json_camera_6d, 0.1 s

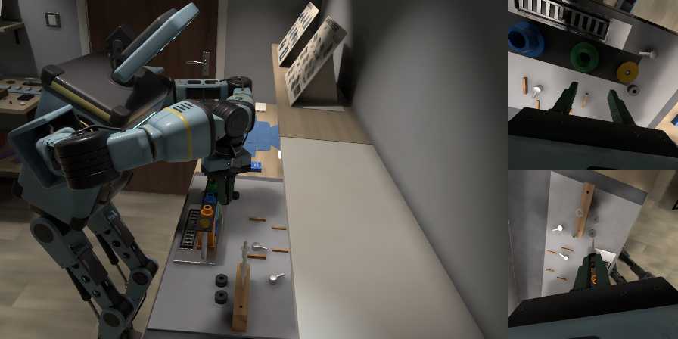R -73 69 997, -7 88 46, -87 17 -46, 9. L -85 56 1355, -9 88 46, -4 -47 88, 56. Base. Camera 831, 8 -88 -47
{"right": {"position": [-0.073, 0.069, 0.997], "rotation": [0.488, 0.435, -0.757, -0.870, 0.168, -0.464], "gripper": 0.009}, "left": {"position": [-0.085, 0.056, 1.355], "rotation": [-0.995, -0.059, -0.081, -0.044, -0.466, 0.884], "gripper": 0.056}, "base": [0.000, 0.000, 0.000]}

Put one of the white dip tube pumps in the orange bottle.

{"right": {"position": [-0.091, 0.033, 1.032], "rotation": [0.487, 0.441, -0.754, -0.870, 0.167, -0.465], "gripper": 0.000}, "left": {"position": [-0.082, 0.059, 1.407], "rotation": [-0.985, -0.010, -0.173, -0.148, -0.469, 0.871], "gripper": 0.056}, "base": [0.000, 0.000, 0.000]}
